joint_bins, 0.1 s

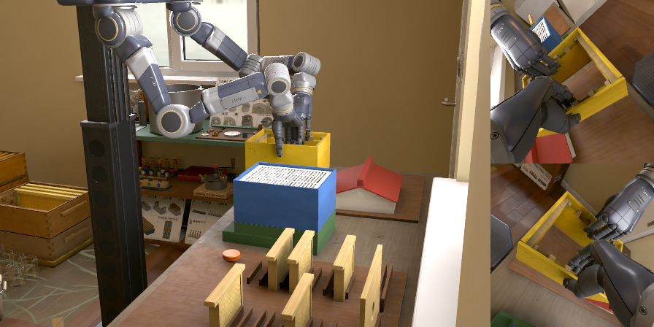R joints 4 37 -17 73 40 -100 -70, 505 -74 167, 0 -14 -99, -1 99 -14, 13, tips 15 32 124, 21 59 125, 4 59 125, -12 59 122, -28 57 109. L joints 29 54 -69 73 73 -79 -56, 505 76 167, 0 13 -99, 0 99 13, 13, tips 15 -35 124, 21 -62 125, 4 -63 125, -13 -62 122, -27 -59 109. Torso joints 726. Base. Camera 959 -1610 605, -33 90 -28, 94 34 -2

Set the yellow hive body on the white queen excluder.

129 127 127 128 128 129 128 0 128 128 128 128 128 128 128 128 128 128 128 128 128 128 128 128 128 127 128 128 129 128 0 128 128 128 128 128 128 128 128 128 128 128 128 128 128 128 134 128 128 128
